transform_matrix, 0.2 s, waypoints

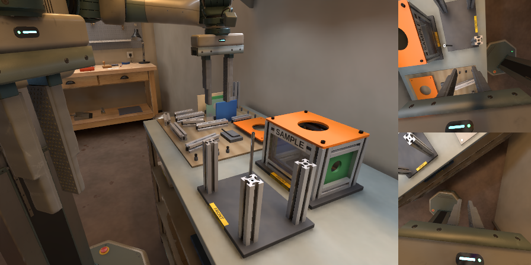R 466 -280 273, 0 0 -100, 0 -100 0, 20. L 519 188 247, 1 -1 -100, -75 -66 0, 46. Base. Camera 671 -416 422, -30 86 -41, 95 32 -3
right matrix: 1.000 0.001 0.000 0.466 0.001 -1.000 0.000 -0.280 0.000 0.000 -1.000 0.273; gripper: 0.020
left matrix: 0.663 -0.749 0.006 0.519 -0.749 -0.663 -0.005 0.188 0.008 -0.001 -1.000 0.247; gripper: 0.046
base: 0.000 0.000 0.000

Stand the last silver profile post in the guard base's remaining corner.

left matrix: 0.664 -0.748 0.002 0.512 -0.748 -0.664 0.001 0.256 0.001 -0.002 -1.000 0.249
